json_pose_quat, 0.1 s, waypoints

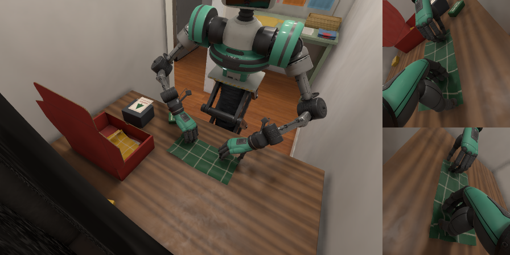R 440 -36 24, 2 5 -100, 22 97 5, 23, tips 15 28 124, 21 66 125, 4 66 125, -13 62 122, -28 64 109. L 441 179 24, 2 -5 -100, -24 97 -5, 54, tips 15 -12 125, 21 -81 125, 4 -81 126, -12 -82 122, -28 -83 109. Base. Camera 981 261 694, -63 -34 -70, -50 86 4
{"right": {"position": [0.440, -0.036, 0.024], "rotation": [0.006, 0.110, 0.994, 0.025], "gripper": 0.023, "thumb": [0.015, 0.028, 0.124], "index": [0.021, 0.066, 0.125], "middle": [0.004, 0.066, 0.125], "ring": [-0.013, 0.062, 0.122], "little": [-0.028, 0.064, 0.109]}, "left": {"position": [0.441, 0.179, 0.024], "rotation": [0.007, -0.123, 0.992, -0.024], "gripper": 0.054, "thumb": [0.015, -0.012, 0.125], "index": [0.021, -0.081, 0.125], "middle": [0.004, -0.081, 0.126], "ring": [-0.012, -0.082, 0.122], "little": [-0.028, -0.083, 0.109]}, "base": [0.000, 0.000, 0.000]}

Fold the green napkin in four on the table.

{"right": {"position": [0.444, -0.033, 0.039], "rotation": [0.007, 0.113, 0.993, 0.025], "gripper": 0.031, "thumb": [0.015, 0.022, 0.124], "index": [0.021, 0.071, 0.125], "middle": [0.004, 0.072, 0.125], "ring": [-0.013, 0.070, 0.122], "little": [-0.028, 0.074, 0.109]}, "left": {"position": [0.443, 0.174, 0.044], "rotation": [0.009, -0.125, 0.992, -0.026], "thumb": [0.015, -0.011, 0.125], "index": [0.021, -0.081, 0.126]}}
